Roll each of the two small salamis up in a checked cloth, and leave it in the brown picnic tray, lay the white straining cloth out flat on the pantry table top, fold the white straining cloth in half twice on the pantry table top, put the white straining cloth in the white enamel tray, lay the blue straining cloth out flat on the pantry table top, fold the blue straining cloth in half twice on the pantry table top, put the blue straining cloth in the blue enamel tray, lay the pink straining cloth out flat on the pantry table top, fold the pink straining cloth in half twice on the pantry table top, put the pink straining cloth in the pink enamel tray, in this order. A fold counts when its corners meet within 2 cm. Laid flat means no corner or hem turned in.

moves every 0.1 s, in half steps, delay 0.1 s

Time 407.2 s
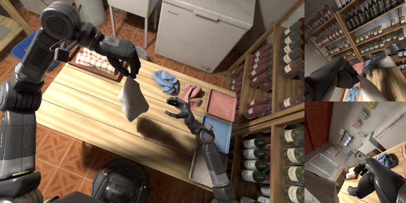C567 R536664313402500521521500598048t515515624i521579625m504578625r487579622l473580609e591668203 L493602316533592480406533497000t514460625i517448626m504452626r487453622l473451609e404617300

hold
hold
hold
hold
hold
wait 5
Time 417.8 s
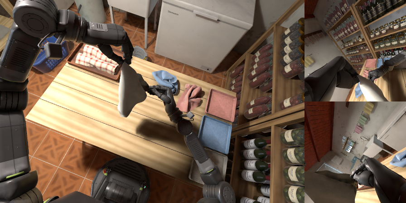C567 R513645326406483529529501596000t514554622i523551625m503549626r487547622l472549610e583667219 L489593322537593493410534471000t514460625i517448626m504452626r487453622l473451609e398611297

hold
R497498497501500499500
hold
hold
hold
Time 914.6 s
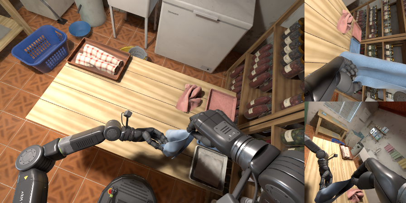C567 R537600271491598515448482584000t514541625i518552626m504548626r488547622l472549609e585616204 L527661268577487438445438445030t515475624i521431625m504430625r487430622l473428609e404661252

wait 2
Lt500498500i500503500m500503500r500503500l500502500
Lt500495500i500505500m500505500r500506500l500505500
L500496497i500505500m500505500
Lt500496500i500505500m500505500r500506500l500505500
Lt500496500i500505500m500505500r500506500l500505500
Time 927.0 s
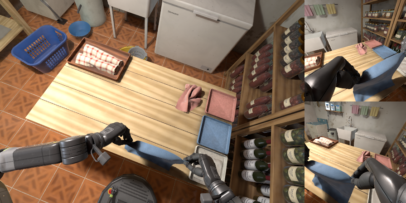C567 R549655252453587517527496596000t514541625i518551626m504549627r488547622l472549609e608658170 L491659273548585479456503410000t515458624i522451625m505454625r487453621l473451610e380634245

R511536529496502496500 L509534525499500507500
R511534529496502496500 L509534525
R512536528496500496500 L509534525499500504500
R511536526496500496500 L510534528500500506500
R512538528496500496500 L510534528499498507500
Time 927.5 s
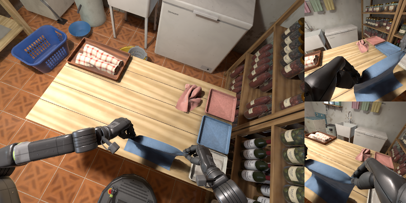C567 R552664260456589513527499596000t514541625i518551626m504549627r488547622l472549609e606661173 L494668280544587478456500410000t515458624i522451625m505454625r487453621l473451610e385637248

R511536529497500497500 L511534526499498507500
R511534529496500499500 L511532526499500507500
R510536528494502497500 L511532526
R511534529496502496500 L511532526499500504500
R511534529496500496500 L511532526499500507500e526504513
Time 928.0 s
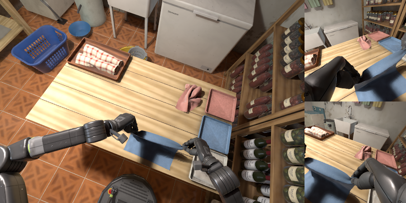C567 R555675268458590509527503596000t514541625i518551626m504549627r488547622l472549609e603664176 L496677288539589477456496410000t515458624i522451625m505454625r487453621l473451610e391640252

R513532531496500496500 L512530528499500507500e532500516
R511532532493500496500 L513528531499500507500
R513532533493500496500 L511530529497500506500
R511532532493500496500 L511530529499500507500
R513532531494500495500 L511530529498500509500
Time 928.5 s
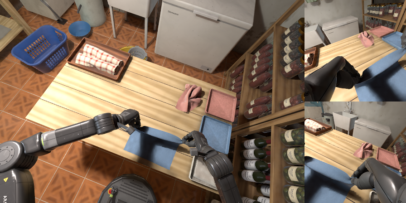C567 R558683276461592504527507596000t514541625i518551626m504549627r488547622l472549609e599665182 L499685295534591475456492411000t515458624i522451625m505454625r487453621l473451610e399642255

R513530531496500496500 L511530529498500509500
R513532531494500497500 L513530531497500506500
R514532532493500496500 L513532531499500507500
R513532533494500495500 L513530531499500507500
R511532532494500495500 L510532531499500507500
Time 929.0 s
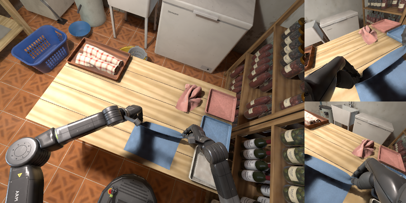C567 R562693285464593498527513595000t514541625i518551626m504549627r488547622l472549609e594665189 L503694304528592472456487411000t515458624i522451625m505454625r487453621l473451610e408645258

R511530532493500496500 L511530532498500509500
R513528533493500496500 L513528531498500509500
R514530535491498495500 L514526532498502511500
R514532535491498492500 L513528533498502511500
R513530536491498492500 L513526533498502511500
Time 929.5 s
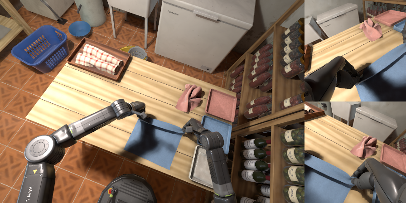C567 R565701294467594491527518595000t514541625i518551626m504549627r488547622l472549609e586664197 L506703312521593469457481412000t515458624i522451625m505454625r487453621l473451610e420647260

R513528533491498492500 L511524532498500511500
R509520525493498493500 L509518525499500510500
R508512515494500495500 L506512517499500507500
L502504507
hold
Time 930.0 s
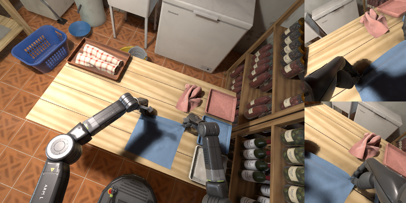C567 R568708302472595483526524593000t514541625i518551626m504549627r488547622l472549609e576658208 L508709320512593466458474413000t515458624i522451625m505454625r487453621l473451610e434649261

R500498497
hold
R500498497 L497496500501500501500
hold
L497496497
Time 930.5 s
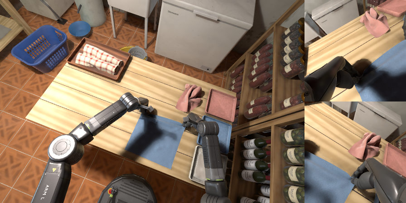C567 R568709302473595483527524593000t514541625i518551626m504549627r488547622l472549609e575658208 L509709320512594467458474413000t515458624i522451625m505454625r487453621l473451610e435649261

hold
L497498497
hold
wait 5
R501498496501500499500t503521491i501488495m500494496r499502500l500501500 L497496497503502500500t502482492i498511495m500503497r500499501l499499500
R500500497t502508496i502498498m500503498r499508500l500506501 L497496500t501494497i499501499m499494500r500492501l499495500
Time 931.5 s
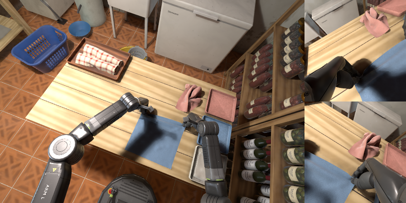C567 R568709302473595483527524593000t514541625i518551626m504549627r488547622l472549609e575658208 L509709320511594467458474413000t515458624i522450625m505454625r487453621l473451610e435649261

R500500497503500500500t501493499i502510499m500513500r499515500l499515501 L497496500504500501500t500509500i500489500m499488499r500485501l498486501
R500500497t500487500i501515501m500511498r500516500l500516500 Lt500514501i500485501m500484501r500487500l500482500
R501500496501500499500t500484501i501513500m500514499 L499496499t500516501i499483500m500484500r501492499l500487500
Rt500490501i500507500m500508500r501506500l501506499 Lt500509501i499491500m500491501r500494499l501494499
Rt500497500i500501499m500504500 Lt500503500i500498499m500497500r500496500
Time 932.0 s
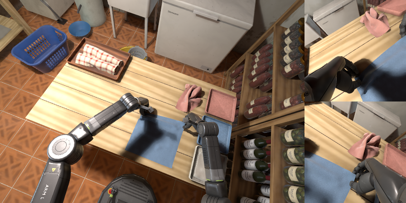C567 R568709302473595484527523594017t515531624i521565626m504561625r487564622l472565610e576659208 L508709320511594469458476413017t515469624i521436626m504437625r487438622l472434610e434648261

R499496499i500499500r500501500 Li500502499
Lt500499500
Li500501500
R500498500503500500500 L500498500504502501500
R502498504507500495500 L502498507509502502500
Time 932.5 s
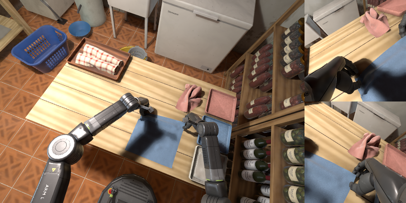C567 R568709302474595485527523594022t515528624i521566626m504565625r487566622l473568609e576659208 L508709320511594469458476413022t515472624i521434625m504434625r487434622l472432609e435648261

R506500511509498490500 L504498517513502504500
R509500517512498487500 L505498521516502504500
R512498519514498485500 L505500524519502504500e516492501
R511498521515500484500 L505500524520502505500
R511496521515500484500 L504496525520500505500
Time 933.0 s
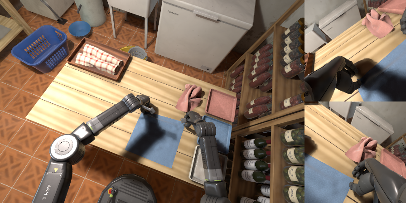C567 R571710307483598493527511596022t515528624i521565626m504565625r487566622l473568609e575659207 L509710326507598481456486411022t515472624i521435625m504434625r487434622l472432609e437648261

R509496519515500484500 L502494521519500504500
R509488514511500485500 L502488515516500504500
R504480504507500490500e506490500 L500480508513502504500
R501470499505500491500e511486500 L502472504511500502500
R498466496504500493500 L500468500510500504500
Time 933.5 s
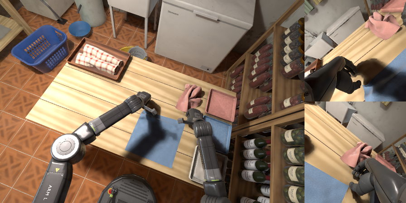C567 R574707311495600503528499596022t515528624i521565626m504565625r487566622l473568609e576659207 L510707332504600495456497410022t515472624i521435625m504434625r487434622l472432609e438646261

R498466496504500493500 L501468499510500504500
R498466496504500493500 L500466500510500504500
R500470494504500493500 L501472499509500502500
R498478496 L500478497506500503500
R500486497 L500486497
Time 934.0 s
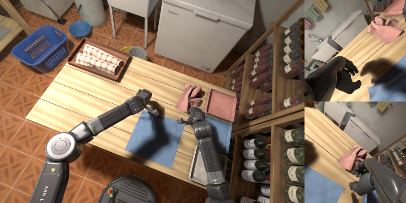C567 R574700311502600506527493596022t515528624i521565626m504565625r487566622l473568609e579657206 L510700332501600503456503410022t515472624i521435625m504434625r487434622l472432609e436642262

R499492499500500500500 L499492499501500501500
hold
hold
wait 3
R498496496
hold
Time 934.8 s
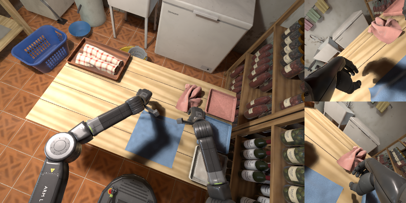C567 R574699311502600506528493596022t515528624i521565626m504565625r487566622l473568609e579656206 L510699333500600504456504410022t515472624i521435625m504434625r487434622l472432609e436641262

hold
R500498497
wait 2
R495496490t500496500i500504499m500504500r500504500l500504500 L498498490497500500500
R491496483i500504499 L496498480494500503500
R488496475500502500500t500497500i500503500 L495498473492498503500
R486498471 L493500469490498505500
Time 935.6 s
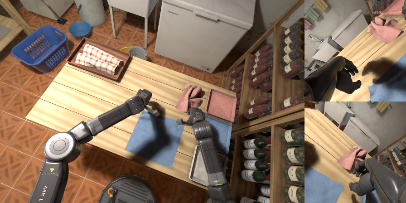C567 R573698310502600506528493596028t515525624i521568625m504568625r487569622l473570609e581657205 L510699331499600502456502410022t515472624i521435625m504434625r487434622l472432609e435641262

R486498468500502500500 L493502466489498506500
R487498469499502501500 L494502465489498506500
R486496471 L494502468487498505500
R486496471497502500500 L494502468487498505500
R485496469 L493502466487498505500
